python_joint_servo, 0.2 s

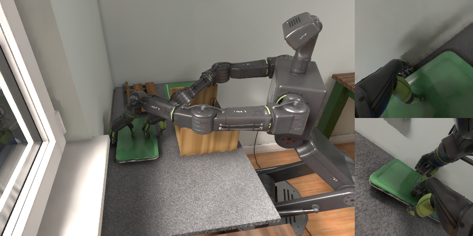R joints 85 -13 -93 56 48 -52 61, 587 218 29, 16 14 -98, 90 40 20, 32, tips 15 23 125, 21 70 125, 4 69 125, -12 71 121, -28 73 109. L joints 88 20 -89 38 66 -65 48, 717 261 29, -7 -4 -100, -91 -41 8, 70, tips 15 -5 124, 21 -89 125, 4 -90 126, -12 -89 122, -27 -90 109. Torso joints 268. Base. Camera 228 1019 763, 23 -77 -59, -96 -28 -1
right.servo_j([1.484, -0.224, -1.617, 0.973, 0.840, -0.915, 1.060])
right.gripper.move(0.032)
right.move_thumb(0.015, 0.023, 0.125)
right.move_index(0.021, 0.070, 0.125)
right.move_middle(0.004, 0.069, 0.125)
right.move_ring(-0.012, 0.071, 0.121)
right.move_little(-0.028, 0.073, 0.109)
left.servo_j([1.542, 0.354, -1.561, 0.670, 1.147, -1.141, 0.841])
left.gripper.move(0.070)
left.move_thumb(0.015, -0.005, 0.124)
left.move_index(0.021, -0.089, 0.125)
left.move_middle(0.004, -0.090, 0.126)
left.move_ring(-0.012, -0.089, 0.122)
left.move_little(-0.027, -0.090, 0.109)
torso.move(0.268)
base.move(0.000, 0.000, 0.000)

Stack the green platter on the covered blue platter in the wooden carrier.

right.servo_j([1.482, -0.257, -1.606, 0.891, 0.872, -0.885, 0.996])
right.gripper.move(0.033)
right.move_thumb(0.015, 0.022, 0.124)
right.move_middle(0.004, 0.071, 0.125)
right.move_little(-0.027, 0.073, 0.109)
left.servo_j([1.560, 0.389, -1.614, 0.755, 1.165, -1.143, 0.898])
left.move_thumb(0.015, -0.004, 0.124)
left.move_index(0.021, -0.090, 0.125)
left.move_little(-0.028, -0.090, 0.109)
torso.move(0.267)
